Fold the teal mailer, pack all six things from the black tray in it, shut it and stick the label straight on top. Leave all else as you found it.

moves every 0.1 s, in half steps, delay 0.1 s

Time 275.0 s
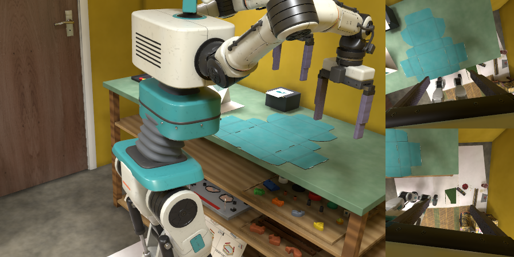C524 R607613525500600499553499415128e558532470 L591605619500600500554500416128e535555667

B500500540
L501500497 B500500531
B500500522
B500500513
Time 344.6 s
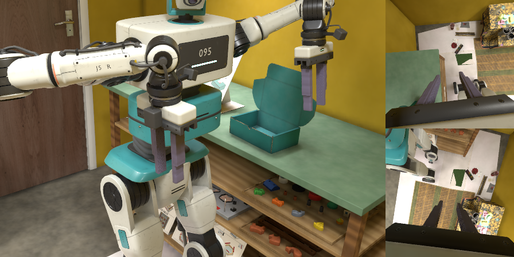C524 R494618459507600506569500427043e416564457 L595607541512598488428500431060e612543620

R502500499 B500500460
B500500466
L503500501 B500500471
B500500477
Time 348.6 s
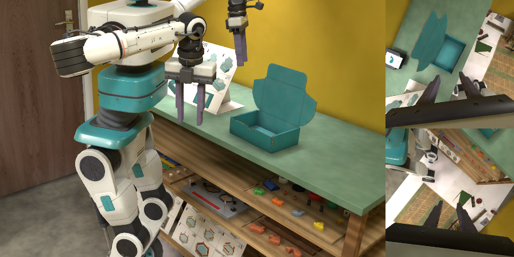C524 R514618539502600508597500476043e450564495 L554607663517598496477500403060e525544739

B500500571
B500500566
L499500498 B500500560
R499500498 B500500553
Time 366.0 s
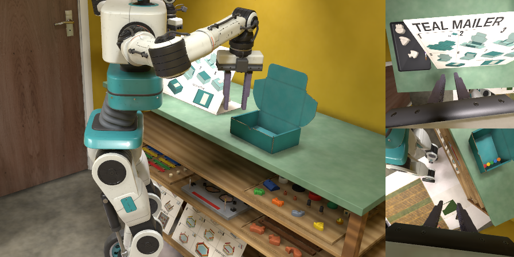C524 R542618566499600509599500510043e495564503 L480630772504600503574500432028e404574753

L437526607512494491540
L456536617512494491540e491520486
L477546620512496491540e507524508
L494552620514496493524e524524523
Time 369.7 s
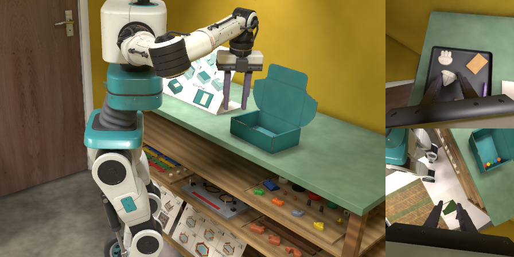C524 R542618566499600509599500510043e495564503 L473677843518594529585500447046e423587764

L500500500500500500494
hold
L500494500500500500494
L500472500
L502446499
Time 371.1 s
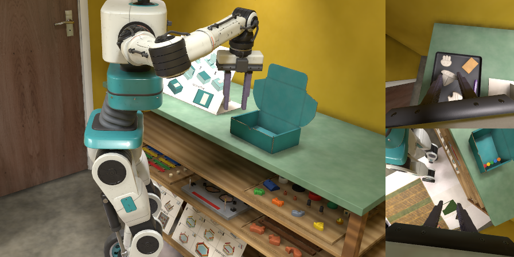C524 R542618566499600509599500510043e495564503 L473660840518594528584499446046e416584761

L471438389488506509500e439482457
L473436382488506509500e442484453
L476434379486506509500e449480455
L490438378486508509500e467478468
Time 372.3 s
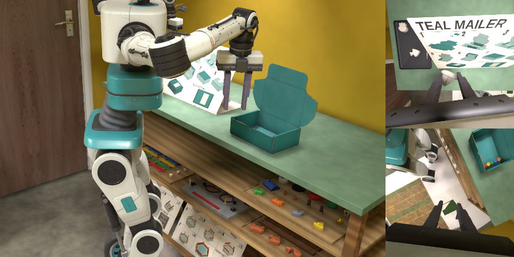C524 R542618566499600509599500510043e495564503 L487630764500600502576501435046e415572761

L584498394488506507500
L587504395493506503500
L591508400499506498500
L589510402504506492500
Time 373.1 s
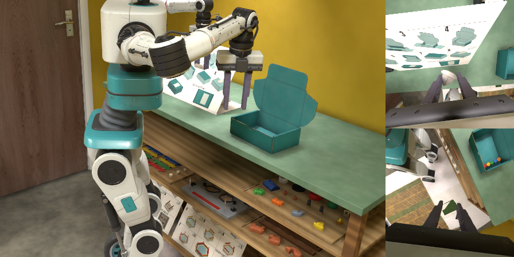C524 R542618566500600508599500510043e495564503 L522633723501600501571500429046e465576771

L583524403507504489500e636518447
L585528402507504489500e629512435
L587530401507506489500e619516423
L592528404507506489500e607516415
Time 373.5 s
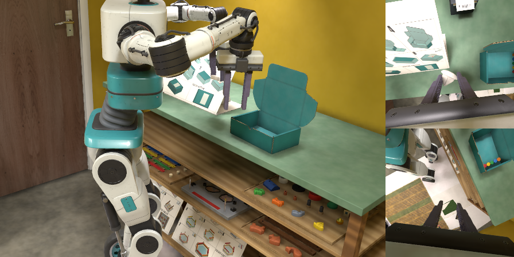C524 R542618566499600508599500510043e495564503 L540638701508599507569500427046e496579760

L595530405507504489500
L596530409508504488500
L597530412508504488500
L599532416507506489500
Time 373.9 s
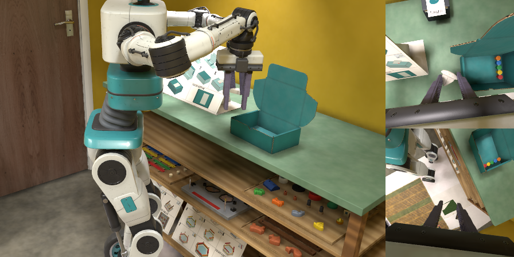C524 R542618566499600508599500510043e495564503 L560645680514598513566500425046e518582739

L601534417507506489500
L602534419508504488500e539506387
L600530424508504486500e530500386
L584522439507504489500
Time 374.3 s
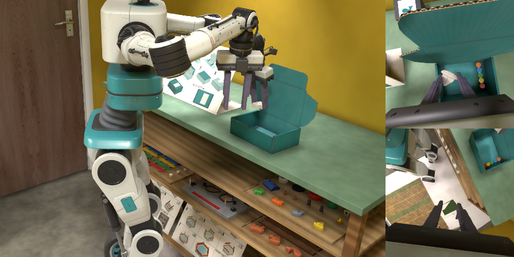C524 R542618566499600508599500510043e496564503 L581652661521596518564501423046e529585714

L560516456504504492500
L533510479
L512502498500502496500
hold
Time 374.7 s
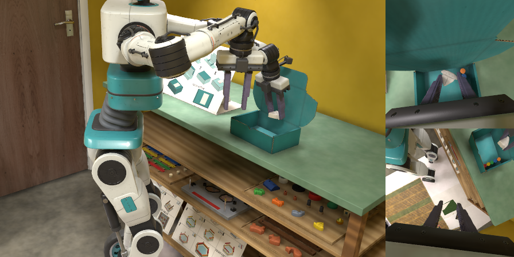C524 R542618566499600509599500510043e495564503 L594656650526594521562500422046e532586697

hold
hold
L503500501
L504518500500500500490
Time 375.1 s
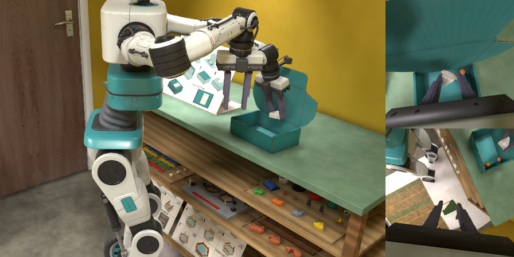C524 R542618566499600509599500510043e495564503 L594656651527594521562499422046e532586697

L506552498
L506576498
L506584500
L502572499
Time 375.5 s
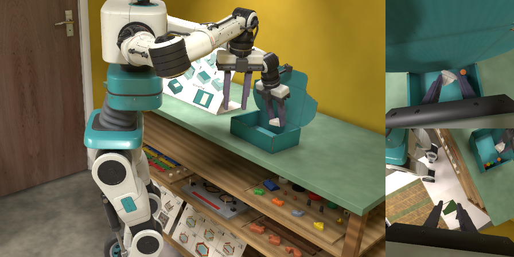C524 R542618566499600509599500510043e495564503 L595668650527594521562500422046e530593693

L500548500
L500524500500500500514
L500510500500500500508
hold
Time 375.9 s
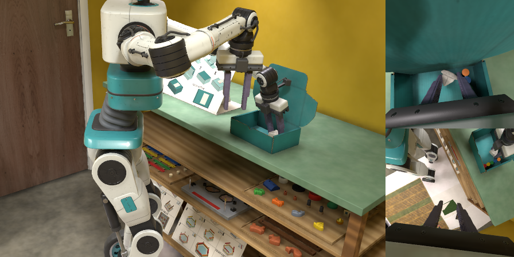C524 R542618566499600509599500510043e495564503 L595677650527594521562500422045e529597692

hold
hold
hold
hold
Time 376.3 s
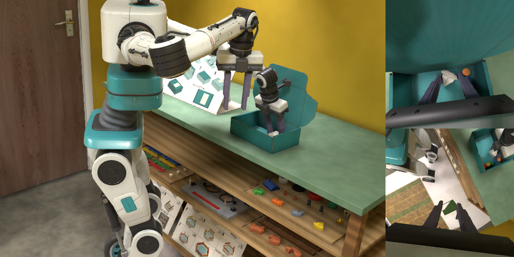C524 R542618566499600509599500510043e495564503 L595677650527594521562500422053e529597692

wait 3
L497498499
hold
L500500500
hold
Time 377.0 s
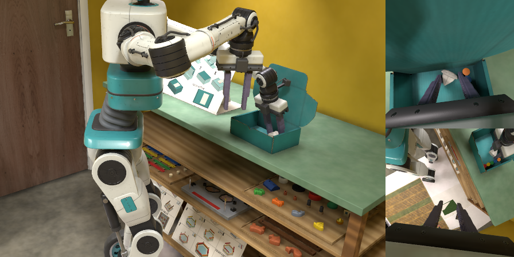C524 R542618566499600509599500510043e495564503 L595677650527594521562500422053e529597692

hold
L500468500e507476508
L501430502
L500398506
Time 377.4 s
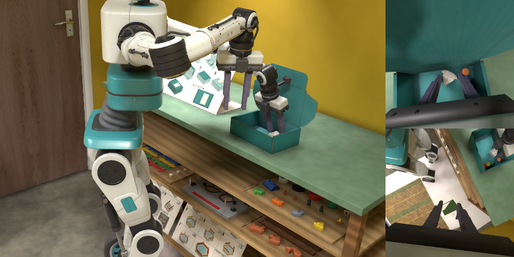C524 R542618566499600509599500510043e495564503 L595672650527594521562499421053e530595693

L492388514
L458412537498502505500
L423448563495506510500e488474609
L406468580494506513500e475480622
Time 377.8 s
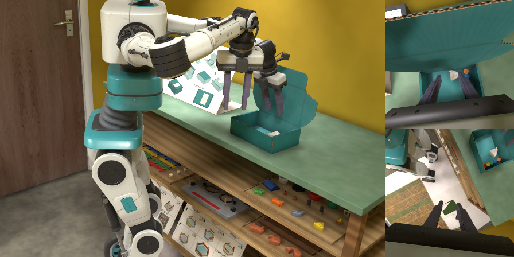C524 R542618565499600509599500510043e495564503 L589652656526595519561499421053e531585703

L403474583494506513500
L404478585494506513500
L403478588496506512500
L401476588494508513500
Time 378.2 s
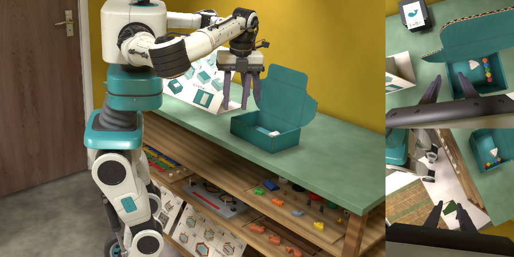C524 R542618566499600509599500510043e495564503 L568646674520597513556500417053e523582730

L401474590494508513500
L404474591495506515500e412482595
L407476593497506514500e403478588
L408474596496506512500
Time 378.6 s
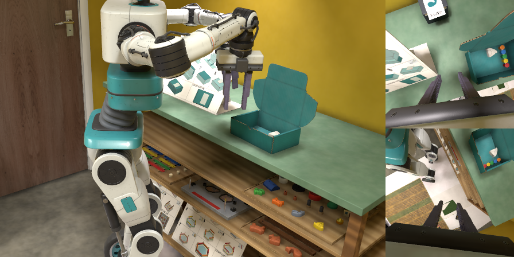C524 R542618566499600509599500510043e495564503 L548640694513599508552500414053e506580752

L409474600494506513500
L414474601494506513500
L417476597495508515500
L416476595495508515500
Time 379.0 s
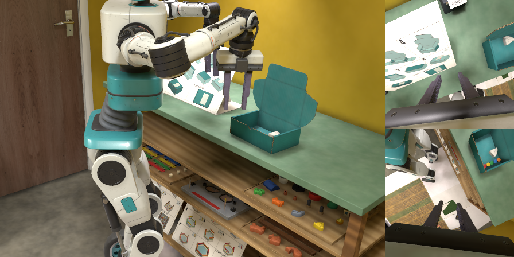C524 R542618566499600509599500510043e495564503 L529634715506600503547500412053e479577768

L414476596494506513500
L412480597495506510500
L412486597495508510500
L413490599496508508500
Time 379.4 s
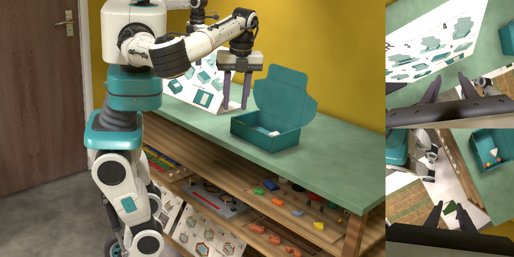C524 R542618566499600509599500510043e495564503 L510629736498600498542499409053e449574772

L415494602500510504500
L413500599501512497500e383502456
L414506596504512494500e386508447
L416514595504512492500e399508442
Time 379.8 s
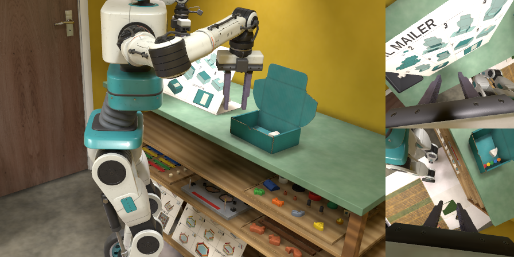C524 R542618566499600509599500510043e495564503 L491628757498600497534498406053e422573764

L417518597504512492500e414510442
L420520600504512492500e432510449
L423522602505512492517e453512456
L432532603505514492500e472514472
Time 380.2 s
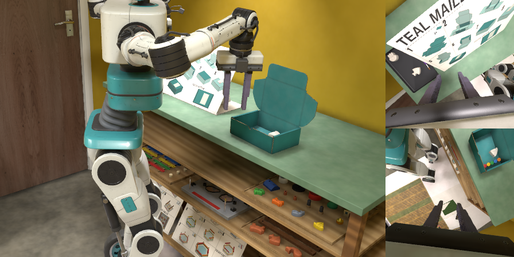C524 R542618566499600509599500510043e495564503 L473632778504600498525497403053e403576752

L444546606505514492500e492514490
L463562606504514492500e507516506
L479572604505514492500e523520521
L496578602505512492500e538526533
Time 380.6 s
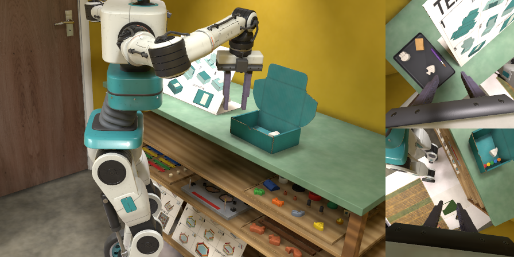C524 R541618566499600509599500510043e495564503 L462644801511599499515497401070e400579749

L504578597505512492500
L506566579506510493500
L507546557505506496500
L506524532
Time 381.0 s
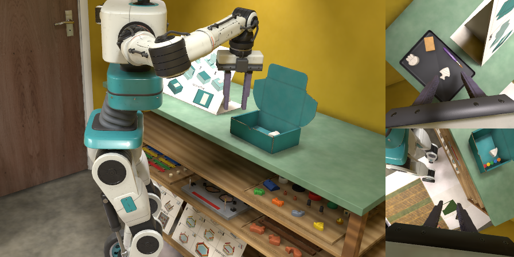C524 R542618566499600509599500510043e495564503 L462659819517599499506498400070e409584756

hold
hold
hold
hold
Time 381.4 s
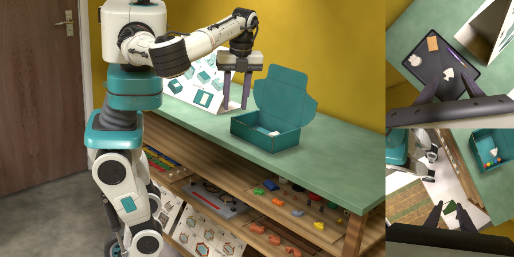C524 R542618566499600509599500510043e495564503 L463661822517598501506499400070e412585758

hold
L498528501500488500494
L498556501500478500500
L498562501500480500500
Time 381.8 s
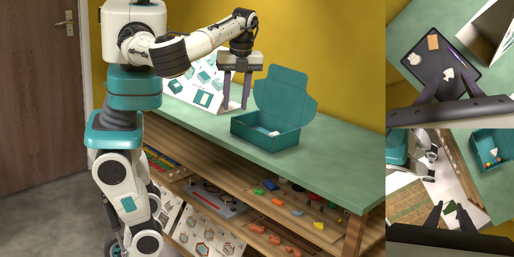C524 R542618566499600509599500510043e495564503 L463667822517599502514499401070e412586758

L501556502500486500500
L501546502500492500494
L501536502502496499494
L500520500502500499494
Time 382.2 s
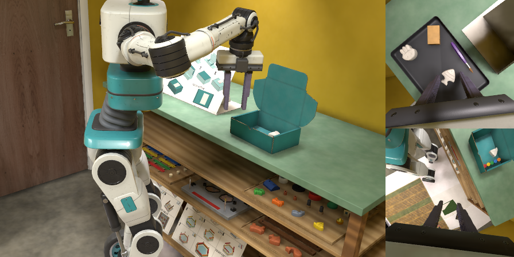C524 R542618566499600509599500510043e495564503 L463676822517599503521499402058e413588759

L500506500500500500500
hold
L500500500500500500494
hold
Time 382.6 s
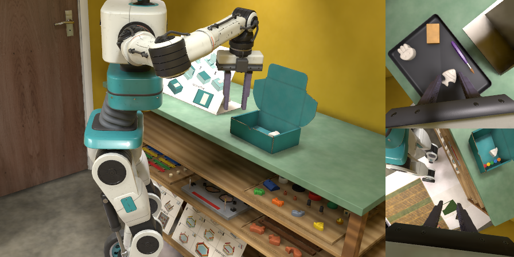C524 R542618566499600509599500510043e495564503 L463678822517598503521500402049e414589759

L500500500500500500494
hold
L500500500500500500494
hold
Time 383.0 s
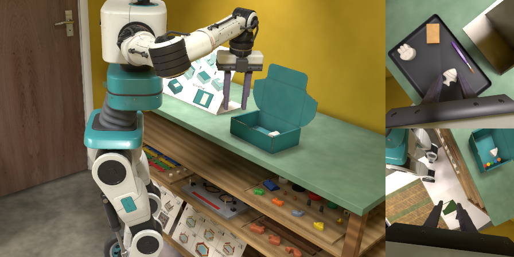C524 R542618566499600509599500510043e495564503 L463678822517598503521500402044e414589759

L500500500500500500494
hold
L500496500500500500494
L499472498e492498496
L499446496e484490491
L501432497
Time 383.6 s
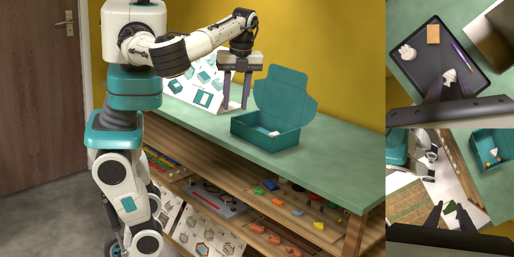C524 R542618566499600509599500510043e495564503 L463676822517598503521500402043e413589758

L502434499
L502458499
hold
hold
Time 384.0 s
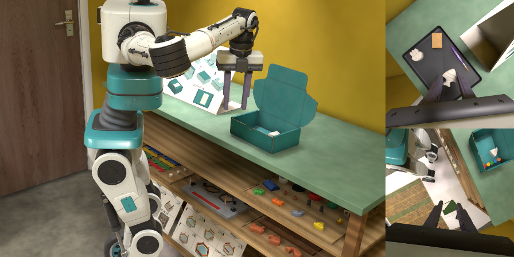C524 R542618566499600509599500510043e495564503 L463663822517598504521500402043e410585757

hold
L497468469499496503500
L495436436498494505500
L494418415496492508500e452478463
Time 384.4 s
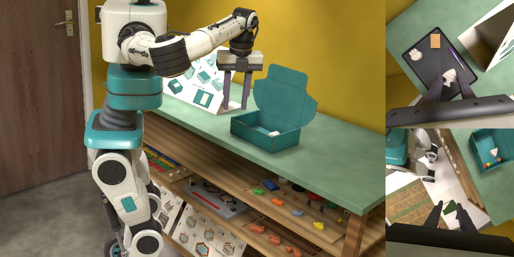C524 R542618566499600509599500510043e495564503 L463658817516599504523500403043e409584756

L498414404495492508500
L507420399495490510500
L521428396493490511500
L543442392493490509500e501486502
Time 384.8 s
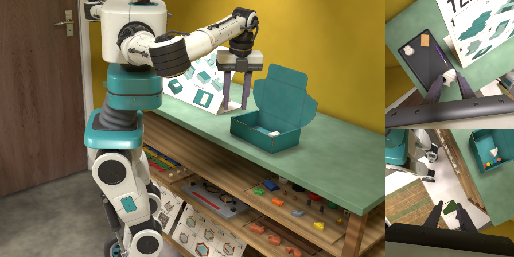C524 R542618566499600509599500510043e495564503 L463640796509600503530501405043e399578748

L562456391493490509500
L577468397495490508500
L585478398495490508500
L587484397495490508500e576494559
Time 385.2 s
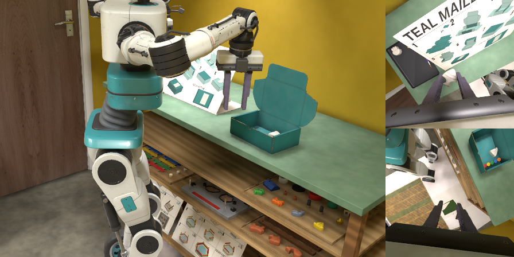C524 R542618566499600509599500510043e495564503 L480631771501600501538500408043e406573755

L587488397495492508500e594502563
L586490399494492507500
L584494400494490507500
L584500400497492503500
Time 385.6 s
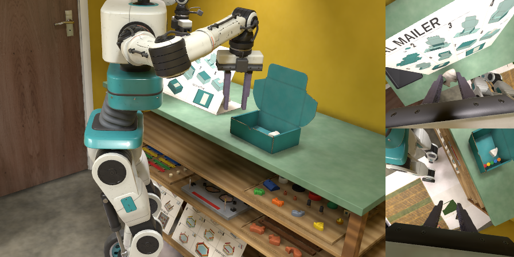C524 R542618566499600509599500510043e495564503 L496629752496600498544500410043e422573765

L585504402499494498500
L586510399500494496500
L588516399502494493500
L588522399504494492500
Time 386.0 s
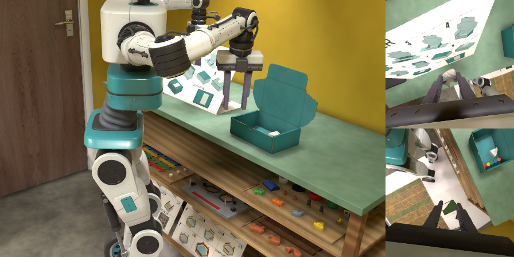C524 R542618566499600508599500510043e495564503 L517631727496600499549501413043e459575772

L586524399504494492500e639510478
L584524400502494493500
L584522400501494491500
L584524398503496490500
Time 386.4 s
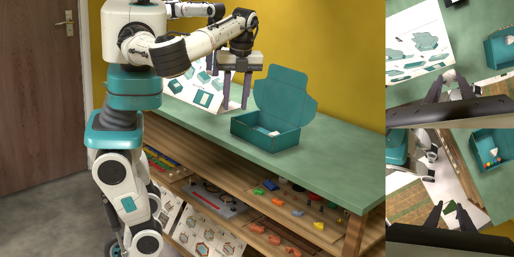C524 R542618566499600508599500510043e496564503 L533635708500600501552501415043e483577767

L585526398504496492500
L581528397504494492500
L578532396503494490500
L574534395503494490500e581510403
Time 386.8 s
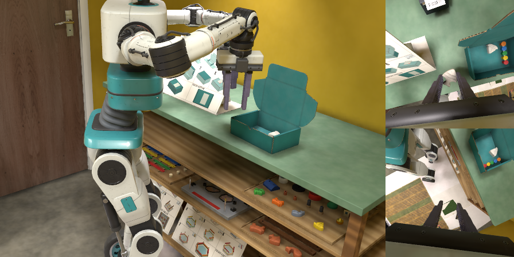C524 R542618566499600508599500510043e496564503 L550641685504600505556501417043e508581750

L571534394504494492500e571506399
L571534394504496492500
L573536394501496491500
L575536393503496490500
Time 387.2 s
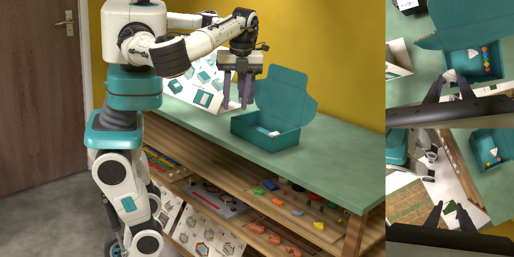C524 R542618566499600508599500510043e496564503 L566649661508599508559501419043e525583727

L571536394504496492500
L558530414502496493500
L542520441502496493500
L526510473
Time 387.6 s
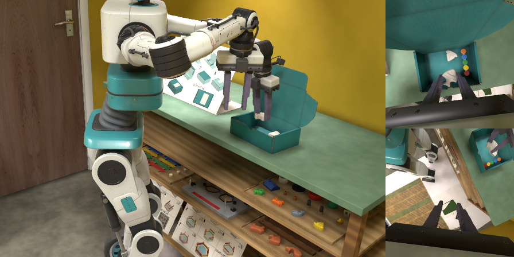C524 R542618565499600509599500510043e496564503 L579656641512599510562501422043e531586700

hold
hold
hold
hold
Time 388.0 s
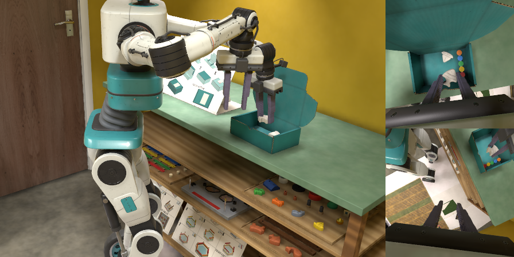C524 R542618566499600509599500510043e495564503 L581656639513599511562500422043e531587695

hold
L503534501500500500490e499510496
L504568500e495528491
L502584499e492538490
L500582500
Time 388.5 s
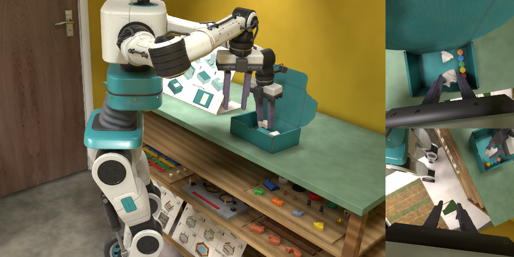C524 R542618566499600509599500510043e495564503 L581664639513599511562500422043e531590694

L500562500
L500536500499500498514
L500516500499502498508
hold
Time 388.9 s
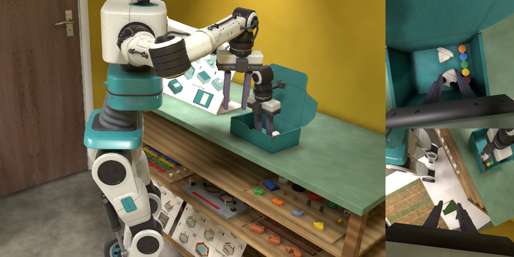C524 R542618566499600509599500510043e495564503 L581678639514599511562500422043e529597692

L500500500500500500500
hold
hold
hold
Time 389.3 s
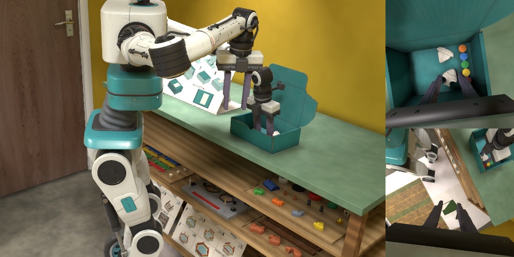C524 R542618566499600509599500510043e495564503 L581678639514599510562500421051e529597692

hold
L500466496
L500428496
L498398501e513446517
L492388512e511440528
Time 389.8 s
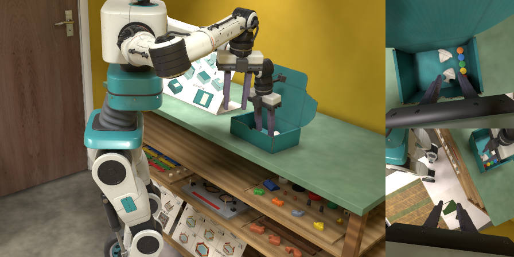C524 R542618566499600509599500510043e495564503 L581668638514598510562499421051e530594693

L471410549499496503500e503458570
L448444588496494506500e490480610
L436464607494492507500e476492629
L432472609496492506500e463494625
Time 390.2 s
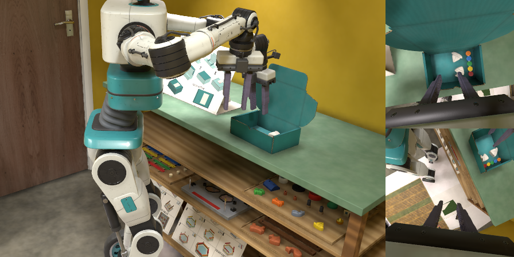C524 R542618566499600509599500510043e495564503 L574650651512599508564498423051e531584708

L429476608496492508500e454490617
L429474608496492508500e442492614
L426474611496494508500e433492606
L423474608496494508500e423488602
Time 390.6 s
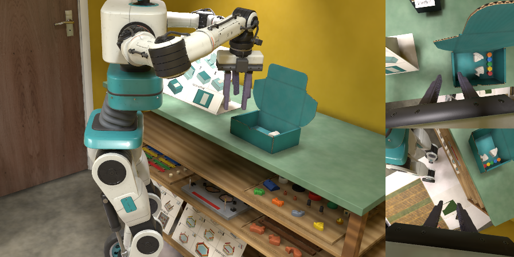C524 R542618566499600509599500510043e495564503 L558644674509599505568498427051e520583735

L422476604495492508500
L420474600496492508500
L418478601496492508500
L420480600496492508500
